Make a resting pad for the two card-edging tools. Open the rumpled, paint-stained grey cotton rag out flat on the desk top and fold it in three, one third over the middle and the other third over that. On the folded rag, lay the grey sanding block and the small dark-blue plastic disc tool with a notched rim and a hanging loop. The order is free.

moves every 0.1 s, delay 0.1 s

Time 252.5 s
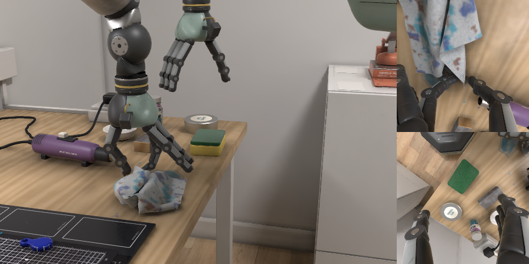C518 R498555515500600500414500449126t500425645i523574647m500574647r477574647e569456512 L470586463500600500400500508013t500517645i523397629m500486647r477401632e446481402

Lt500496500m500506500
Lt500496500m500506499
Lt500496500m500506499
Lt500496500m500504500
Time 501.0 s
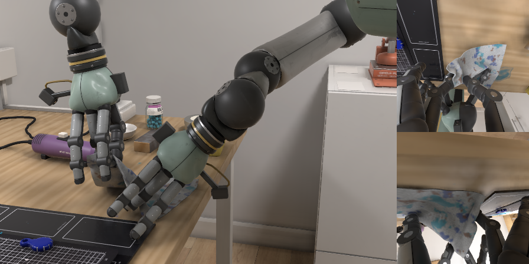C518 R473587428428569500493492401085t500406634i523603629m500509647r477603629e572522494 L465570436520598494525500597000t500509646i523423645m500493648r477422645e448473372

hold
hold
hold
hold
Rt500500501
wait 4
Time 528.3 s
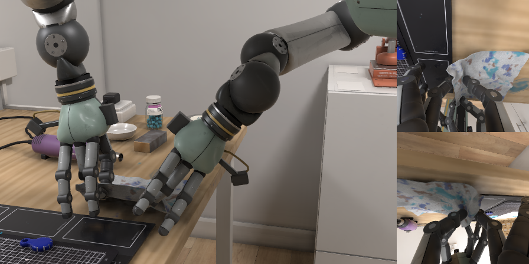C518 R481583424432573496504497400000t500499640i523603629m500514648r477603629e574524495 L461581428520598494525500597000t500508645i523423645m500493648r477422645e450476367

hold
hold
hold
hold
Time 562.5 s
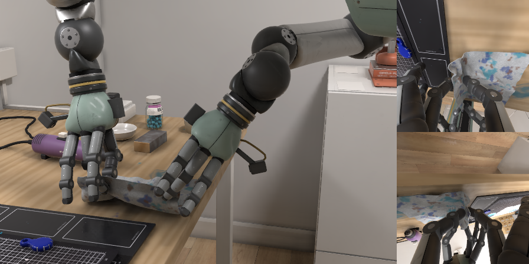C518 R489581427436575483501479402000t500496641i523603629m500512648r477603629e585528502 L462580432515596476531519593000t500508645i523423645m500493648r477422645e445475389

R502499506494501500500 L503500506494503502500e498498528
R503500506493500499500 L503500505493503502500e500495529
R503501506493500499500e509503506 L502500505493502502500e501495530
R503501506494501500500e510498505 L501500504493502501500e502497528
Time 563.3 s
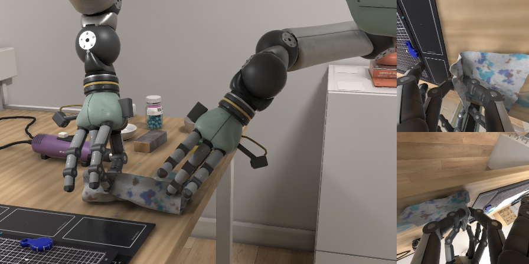C518 R490582432437572470499460408000t500496641i523603629m500512648r477603629e593531507 L462582436509589456537538585000t500508645i523423645m500493648r477422645e446472413

R502502504495501500500 L502500503495502501500e506497524
R502502503495501499500 L502501503496502501500e506499521
R502502502496500500500 L502502502496502501500e506499521
R502502502496500500500 L502502502496502501500e506499520
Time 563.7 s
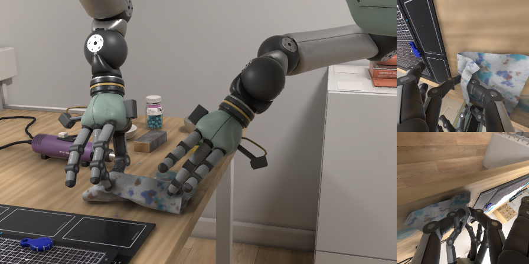C518 R491583434438570464498453412000t500496641i523603629m500512648r477603629e596532508 L463582437507586450539544581000t500508645i523423645m500493648r477422645e449471422

R502501503496500500500 L502500503496501501500
R502501502497500500500 L502500502496501501500
R501501502497500500500 L501501501497501501500
R501502501497500499500 L501501501497501501500
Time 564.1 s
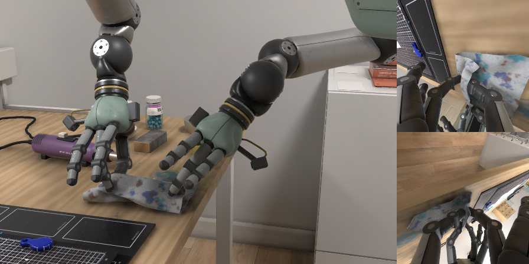C518 R491584435437568461498449414000t500496641i523603629m500512648r477603629e598533509 L463583438505583445539549578000t500508645i523423645m500492648r477422645e451472427

R502502502497501499500 L502501501497501501500
R502501501497501500500 L502501501498501501500e506499513
R502501501498500500500 L502500501498501501500e506496514
R502500501498500500500 L501499501498501501500e506497513
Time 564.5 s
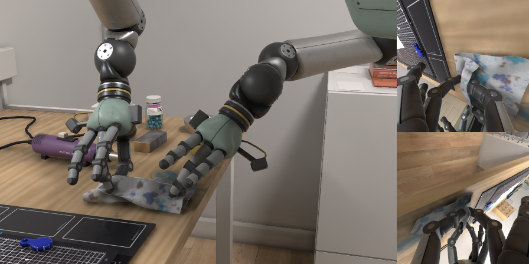C518 R491585435438567459496445417000t500496641i523603629m500512648r477603629e599533509 L463584439503581441540553575000t500508645i523423645m500493648r477422645e452472431

R501500501 L501500500
hold
hold
R501499499
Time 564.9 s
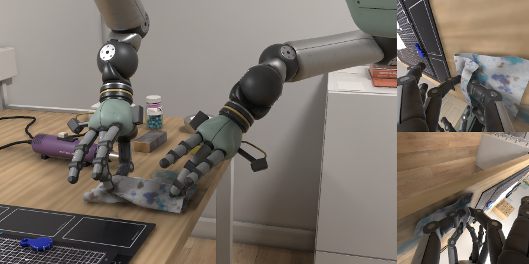C518 R491586436438566458496443418000t500496641i523603629m500512648r477603629e600534509 L463584439502580440540554574000t500508645i523423645m500493648r477422645e454471434

hold
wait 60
Rt500489504m500506499
hold
Rm500505499
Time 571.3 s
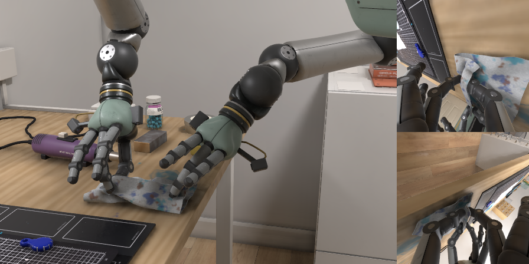C518 R491586436438566458496443418004t500493643i523603629m500514647r477603629e600534509 L463584439502580440540554574000t500508645i523423645m500492648r477422645e454471434

hold
hold
hold
Rt500499500
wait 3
Lt500477487i500499500m500536477
Lt500484491i500493497m500526484r500494497
Lt500498497i500484491m500507494r500484491
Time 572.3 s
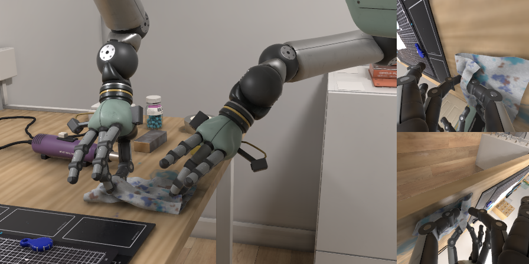C518 R491586436438566458496443418015t500485645i523603629m500518646r477603629e600534509 L463584439502580440540554574000t500508645i523422645m500493648r477422645e454471434

Lt500509499i500481489m500493498r500482489
Lt500510500i500484489m500492499r500483489
Lt500511501i500489492m500491501
Lt500505501m500495501r500494495
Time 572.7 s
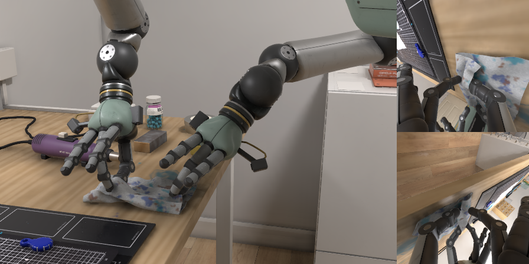C518 R491586436438566458496443418015t500485645i523603629m500518646r477603629e600534509 L463584439502580440540554574011t500515644i523401633m500487646r477402633e454471434

Lm500499500r500497497
Li500496497
hold
Li500499499
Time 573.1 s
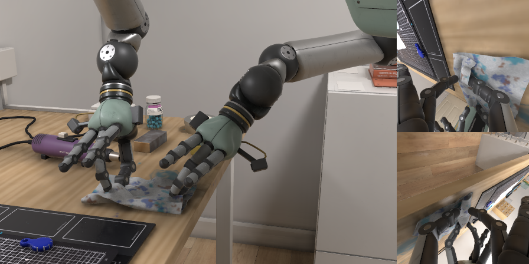C518 R491586436438566458496443418015t500485645i523603629m500518646r477603629e600534509 L463584439502580440540554574017t500518645i523398630m500484646r477398629e454471434

R502499500501500500500 L502499500501500500500
R502499500502500500500
R502498500503500500500 L502499501502500499500
R502498500503500499500 L502499501503500499500
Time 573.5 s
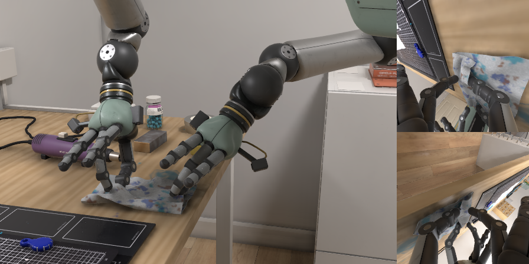C518 R491586436438567459496445417015t500485645i523603629m500518646r477603629e599533509 L463584439502581441540553574017t500518645i523398629m500484646r477397629e453471433

R502498501503500499500 L502499501503500499500
R502498501503500499500 L502498501503500499500
R502499501504500499500 L502498502503500499500
R502499501504500499500 L502499502503500500500
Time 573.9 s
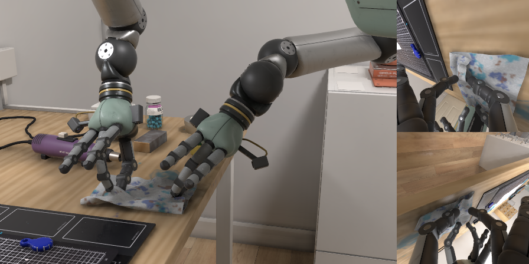C518 R492585436439570462495449414015t500485645i523603629m500518646r477603629e597532509 L464584440504583445541549577017t500518645i523398629m500484646r477397629e452470431

R502498501504500499500 L502499502503500500500
R502498501505500499500 L502499502503500499500
R502498501505500499500 L502499503504500499500
R502499501505500499500 L502499503504500499500
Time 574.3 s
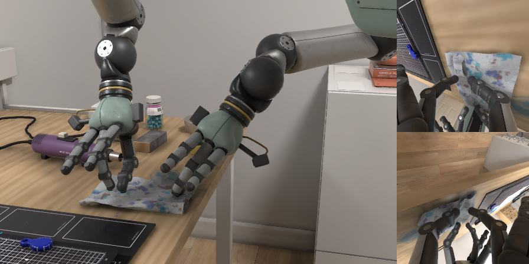C518 R492585437440573466495454411015t500485645i523603629m500518646r477603629e596531509 L464584441504585448542546579017t500518645i523398629m500484646r477397629e451470429

R502499501505500499500 L503499503504500499500
R502498501505500498500 L503499503504500499500
R502498502505500498500 L502499503505499499500
R501498502506500499500 L502499503507497499500
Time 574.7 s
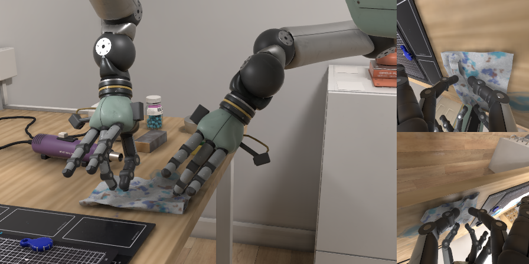C518 R493585438442577472494462408015t500485645i523603629m500518646r477603629e592529508 L465584443506589454542539582017t500518645i523398629m500484646r477397629e450469424

R501499502506500499500 L502499502507497499500
R502499501506500498500 L502499501507497499500
R502499502506500498500 L503499502507497499500
R502499503506500499500 L503498503506497500500
